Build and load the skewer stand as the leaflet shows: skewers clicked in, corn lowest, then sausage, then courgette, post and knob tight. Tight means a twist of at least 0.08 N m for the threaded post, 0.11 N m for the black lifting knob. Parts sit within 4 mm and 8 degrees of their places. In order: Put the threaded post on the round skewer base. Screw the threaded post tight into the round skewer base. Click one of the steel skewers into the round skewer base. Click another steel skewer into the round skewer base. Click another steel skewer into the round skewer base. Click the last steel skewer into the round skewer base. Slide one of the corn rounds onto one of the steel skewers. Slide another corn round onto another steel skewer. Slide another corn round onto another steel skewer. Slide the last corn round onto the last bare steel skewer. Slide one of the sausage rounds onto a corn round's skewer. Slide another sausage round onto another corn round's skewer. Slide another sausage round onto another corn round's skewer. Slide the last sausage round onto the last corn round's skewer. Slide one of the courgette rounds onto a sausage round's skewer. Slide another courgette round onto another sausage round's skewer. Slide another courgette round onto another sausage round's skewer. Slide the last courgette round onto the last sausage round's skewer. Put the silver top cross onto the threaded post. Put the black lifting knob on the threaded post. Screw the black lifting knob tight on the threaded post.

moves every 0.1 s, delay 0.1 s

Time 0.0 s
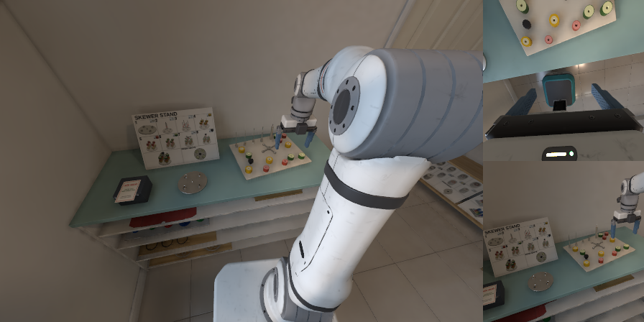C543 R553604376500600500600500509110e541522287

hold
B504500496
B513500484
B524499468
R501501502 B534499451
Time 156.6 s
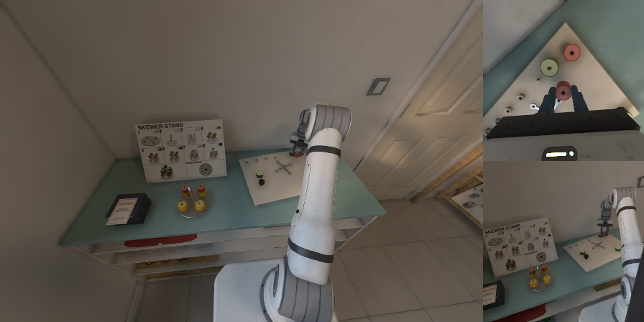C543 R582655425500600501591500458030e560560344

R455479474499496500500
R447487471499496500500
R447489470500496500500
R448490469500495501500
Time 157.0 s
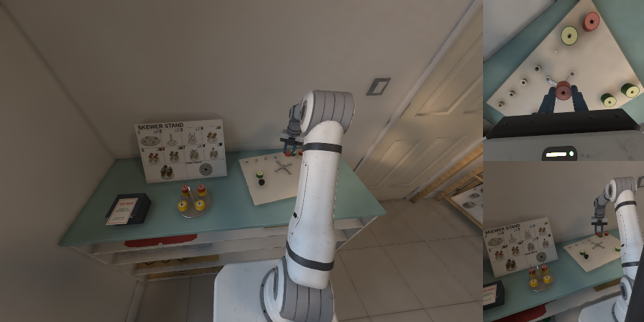C543 R565647415501600500593499462030e551547335

R448491469500494501500
R448491470499494500500
R447491470499495500500
R447491470500495501500
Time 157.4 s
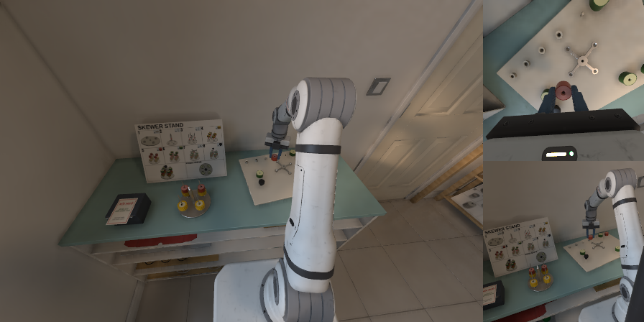C543 R541643401501600500596499470030e539536322

R448491470500494501500
R448491471499494500500
R448491471499494500500
R447491471500494501500
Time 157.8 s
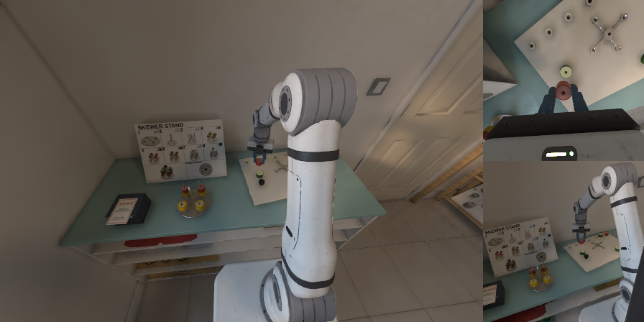C543 R520640389501600500598499478030e531531312

R448490470500494501500
R447491470500494501500
R447491471499494500500
R447491470499495500500
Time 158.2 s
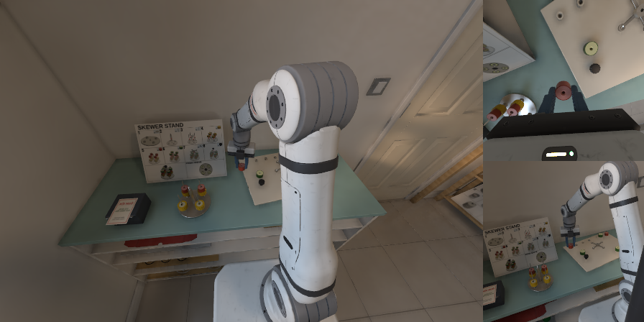C543 R501637378500600501599500486030e526528305

R447490471500495501500
R447490471500495501500
R447490471500495501500
R446490470499496500500
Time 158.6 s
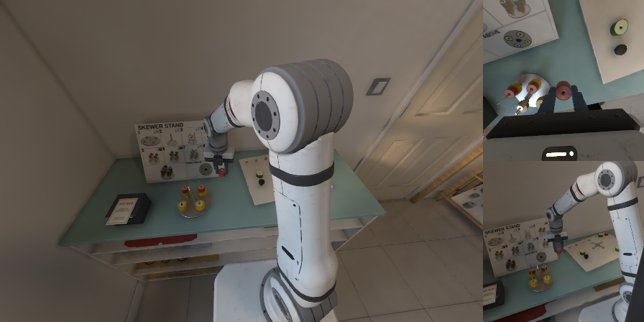C543 R480633367501600501600500493030e520526298

R447491470499496500500
R447491470
R447492470500498501500
R448495471
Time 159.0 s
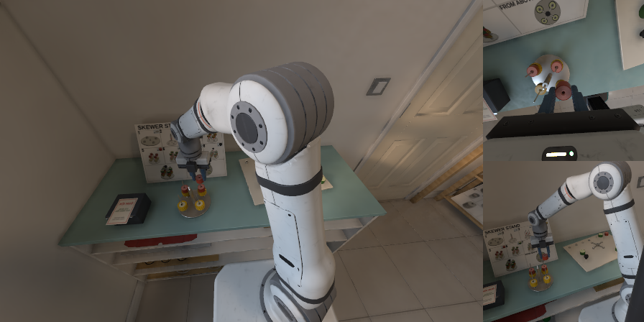C543 R458629354501600500600499497030e514526294

R452499473
R464507479
R476513487
R489516494
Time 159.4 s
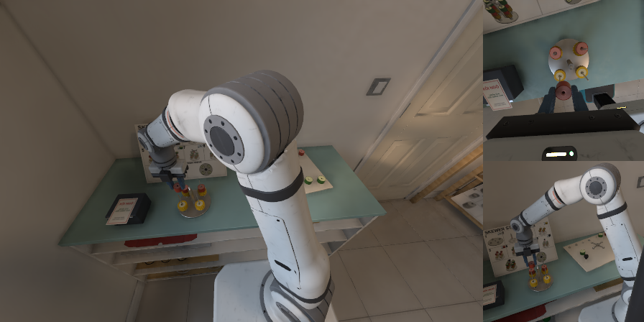C543 R441630344501600500600499498030e506528292

R496514499
R500508500
hold
hold
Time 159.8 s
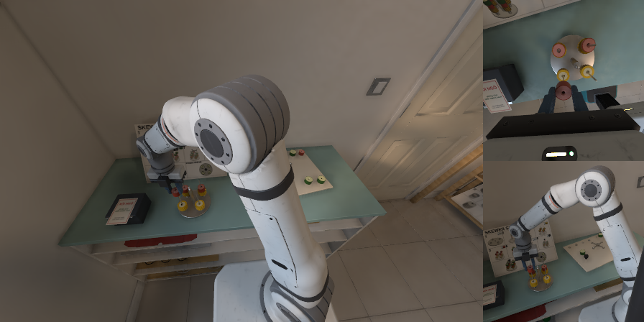C543 R439635343500600500600500498030e503530294

hold
R500506501
R500513501
R501521501
R500525501
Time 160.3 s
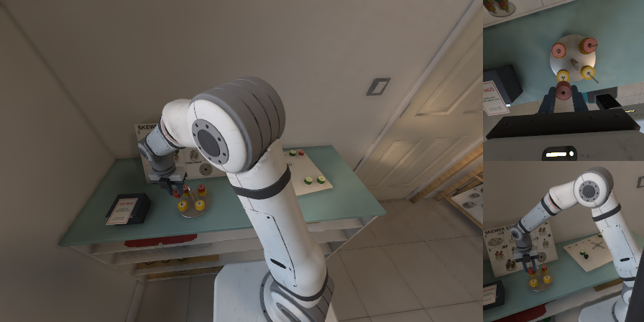C543 R440639344500600500600500498030e501531295

R500529500
R500531499
R501527499
R501521499
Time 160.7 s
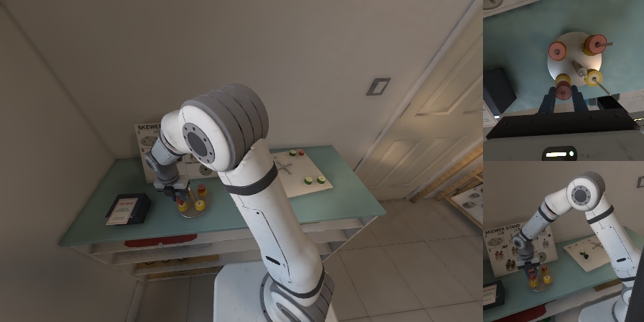C543 R440651344500600500600500498030e497534299

R500515500
R500510500
hold
R500504500
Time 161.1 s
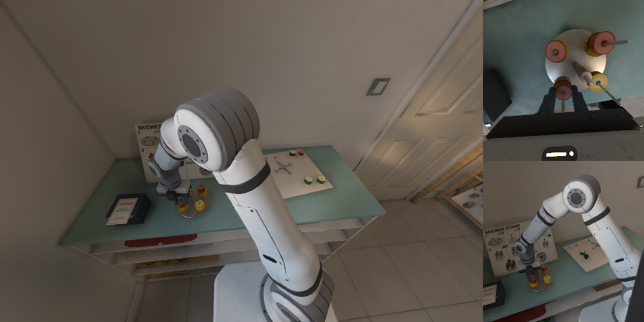C543 R439655344500600501600500498030e495535300

hold
hold
R500500500
hold
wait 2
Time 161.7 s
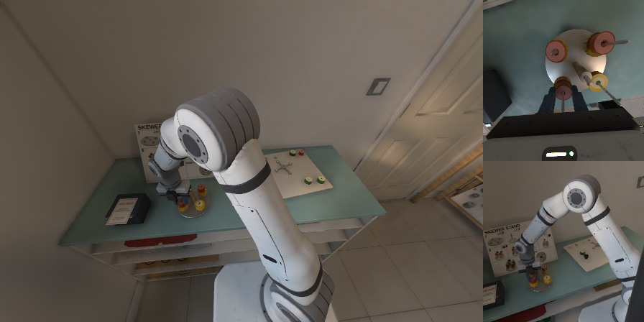C543 R440655344500600500600500498030e495535300

R500500500500500500514
hold
hold
hold
hold
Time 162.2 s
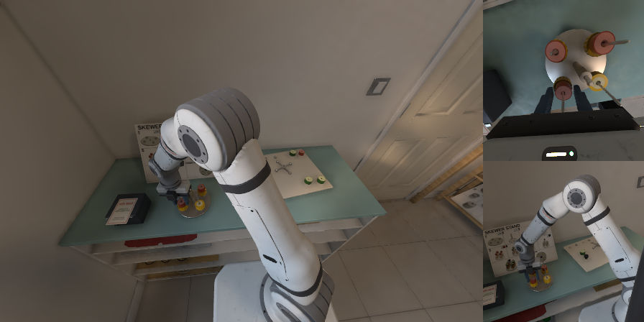C543 R440655344500600500600500498044e495535300

hold
R500496500
R500488500
R499475501
R499461501500499500500
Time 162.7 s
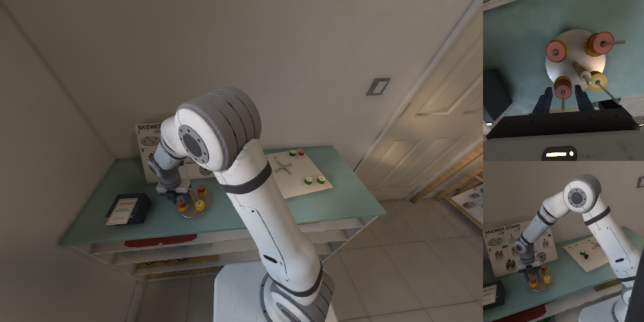C543 R440652344500600500600500498044e497534298

R503455503500498500512
R513460507500498500500
R525473514500497500500
R537489523499496500500
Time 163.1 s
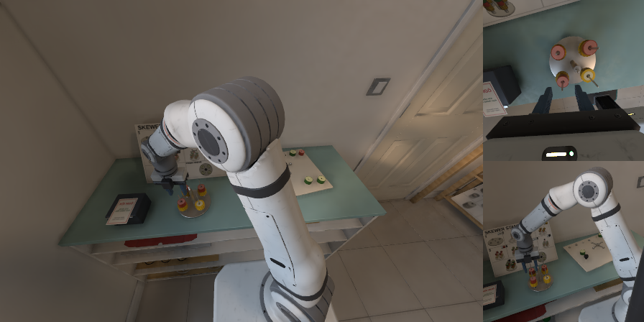C543 R443636346500600501600500500053e505529294

R546499529499495499500
R550503531500494499500
R551503531501493500500
R551504530501493500500
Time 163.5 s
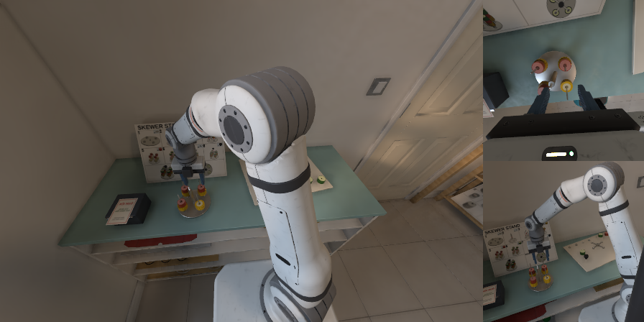C543 R461635357500600500600500508056e513527297

R551505531500493499500
R551505531500493499500
R551504531500493499500
R552504531500493500500
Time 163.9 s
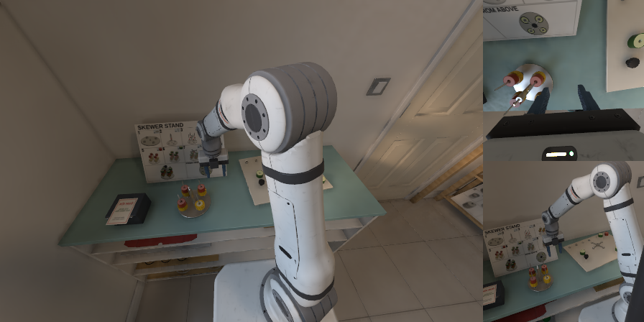C543 R479636368500600500599500517056e518527300

R551504531501492500500
R551504531501492499500
R551504530501492499500
R551504531500492499500
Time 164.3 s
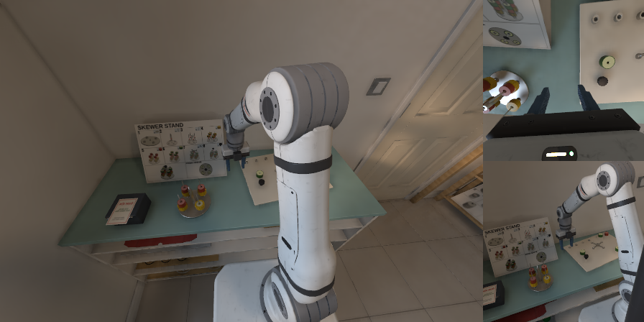C543 R502638382500600500596500528056e526529308

R551504531500492499500
R550503531500492499500
R550503531501492500500
R551503532501492500500
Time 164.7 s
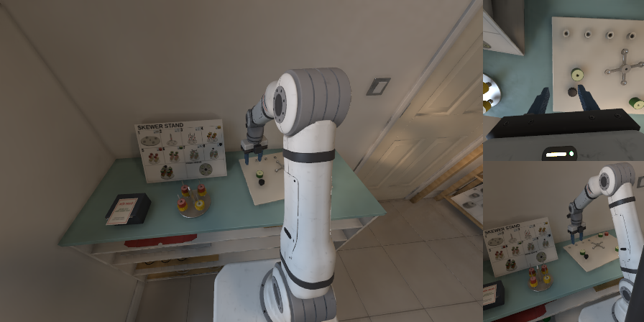C543 R523640394500600500592500539056e533533317

R551503531500493499500
R551503531500493499500
R551504531500493500500
R552504531501493500500
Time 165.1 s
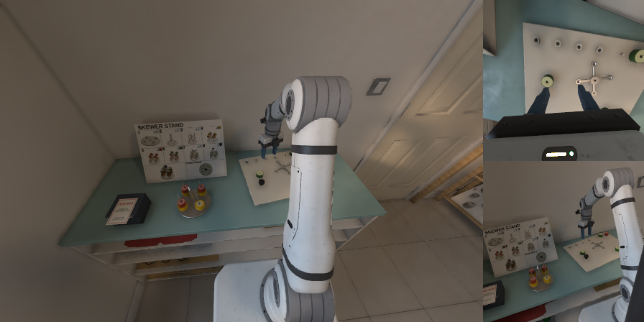C543 R541641405500600500588500547056e539537324

R551504531501494499500
R550504531501495499500
R551504531500495500500
R551504531500495500500
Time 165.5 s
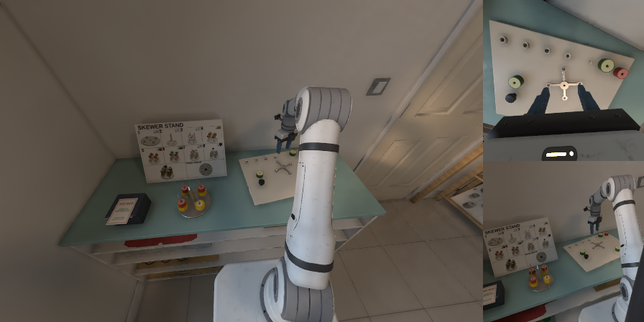C543 R561642418500600500583500555056e548546334

R551504531
R550505530501498499500
R548510529
R542520525
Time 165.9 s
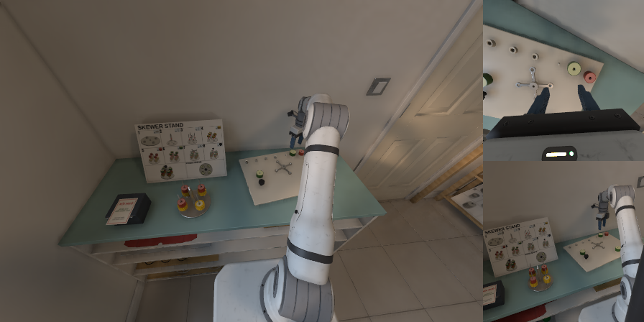C543 R582644430500600500581500559056e559560344

R531528519
R518531511
R507526505
R501520501
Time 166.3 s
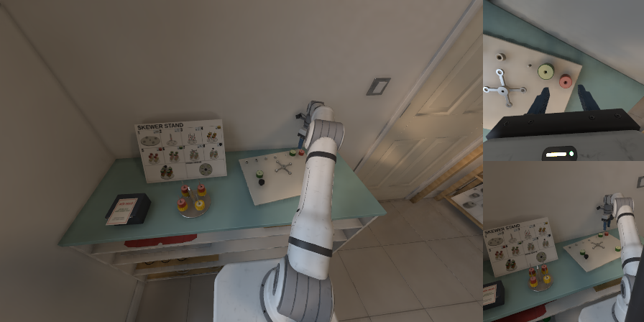C543 R596655438500600500580500560056e567577353

R500513500
hold
hold
hold
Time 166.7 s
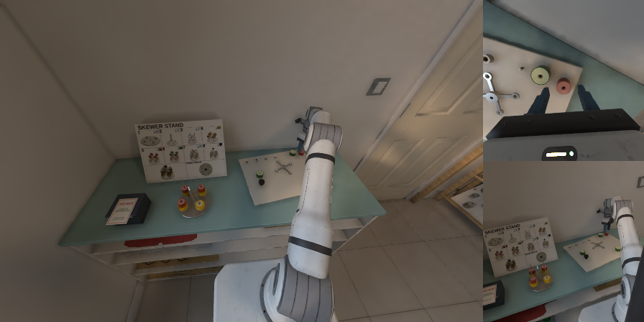C543 R596660439500600500580500560056e567579353

hold
R499500500500500500488
hold
hold
hold
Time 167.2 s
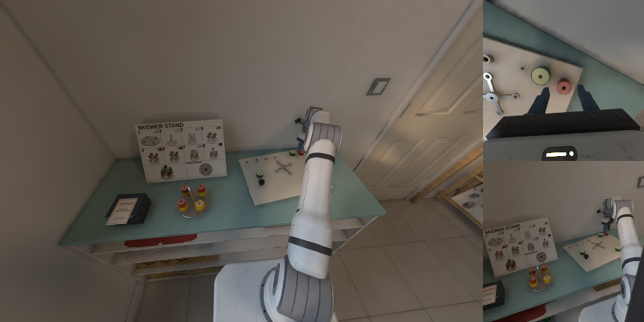C543 R596660439500600500580500560051e567578353

hold
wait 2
R501505499
R501512499
R501515499
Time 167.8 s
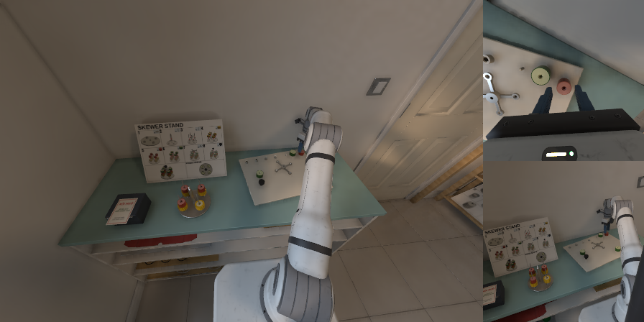C543 R596660439500600500580500560044e567578353

R500513500
R500507499
hold
hold
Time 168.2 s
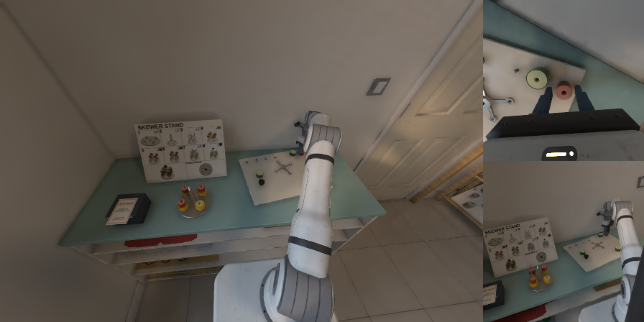C543 R596666438500600500580500560044e567580354

R500499500500500500460
R500500500500500500460
R500500500500500500460
hold
R500499500500500500465
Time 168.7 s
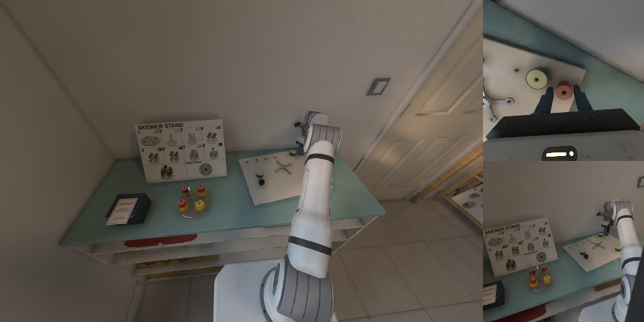C543 R596666438500600500580500560031e567580354

hold
hold
R500500500
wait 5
R500488500
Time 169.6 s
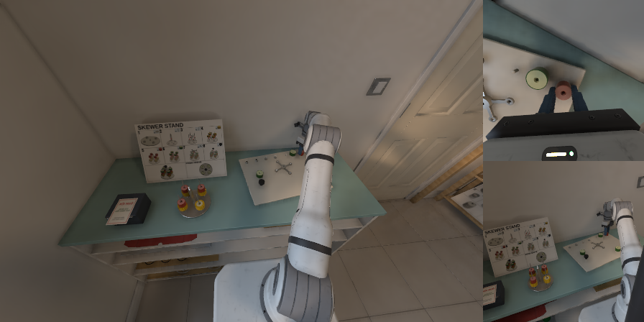C543 R596666438500600500580500560030e567580354

R499476499
R493463494
R483461488
R469467479
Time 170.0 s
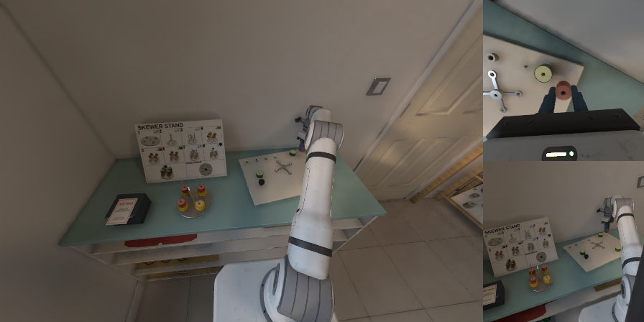C543 R593654436500600501580500560030e565572350

R458479471
R452487466
R450490465
R449491465
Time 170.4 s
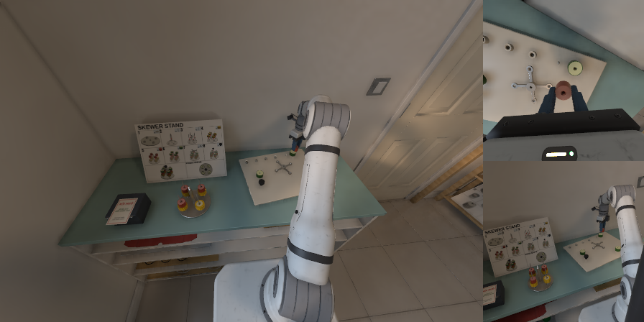C543 R575647424501600501580499560030e555553340

R449491465
R450490465
R450490465
R450491466
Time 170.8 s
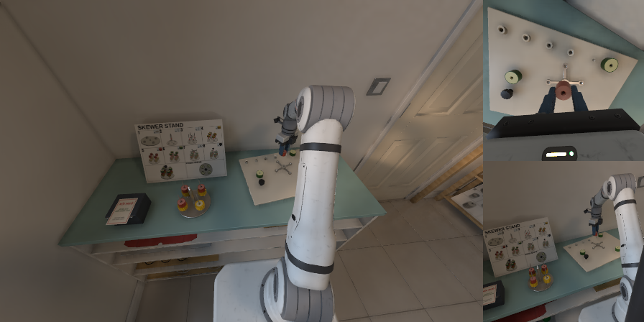C543 R557644411501600501580499560030e547543331

R450491466
R450491466
R450490466
R449490466
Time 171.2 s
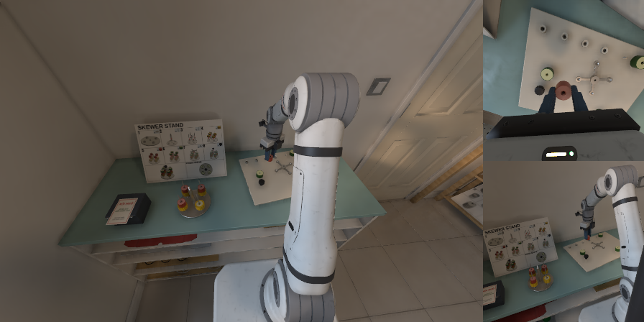C543 R534640396501600501580499560030e536533316

R449490466
R450490466
R450490466
R450490466
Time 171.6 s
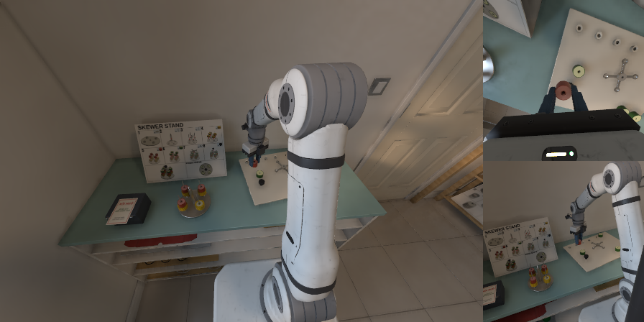C543 R514636382501600501580499559030e530527305

R450491466
R450490467
R449490467
R449490467
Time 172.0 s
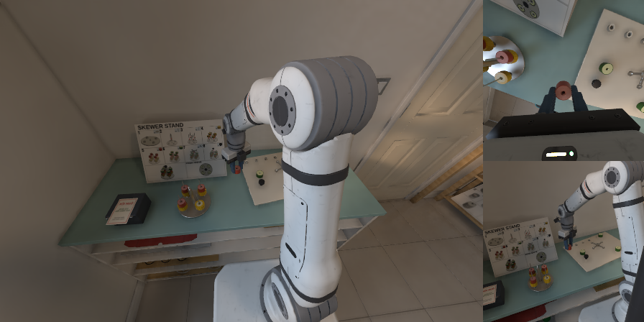C543 R494632368501600501580499559030e525525296

R449491466
R449492467
R450493466
R451495468
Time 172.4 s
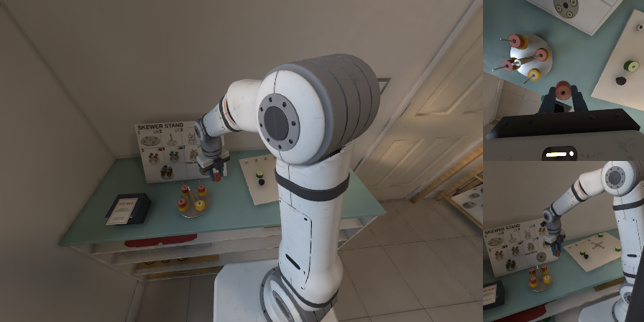C543 R473629355501600501580499560030e521524290

R454498470
R464506478
R477513486
R489516494
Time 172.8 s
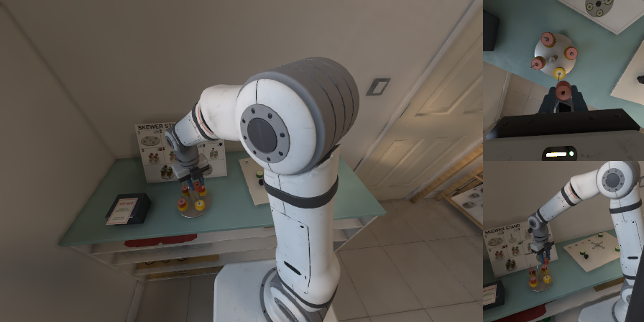C543 R459631345501600500580499560030e515524289

R496514498
R499508500
hold
hold
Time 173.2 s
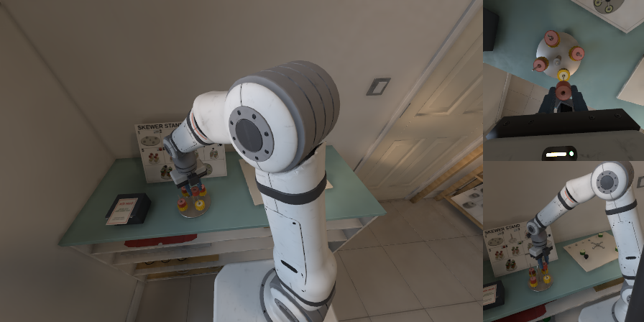C543 R458635344500600500580500560030e513525290

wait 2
R500506500
R500514500
R500521500
R500525500
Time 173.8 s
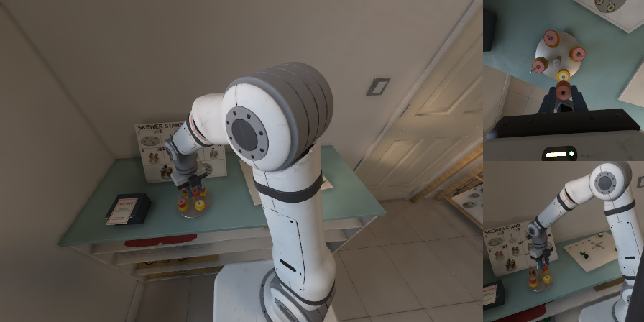C543 R458638345500600500580500560030e513526291

R501529500
R500531500
R500527500
R500521500
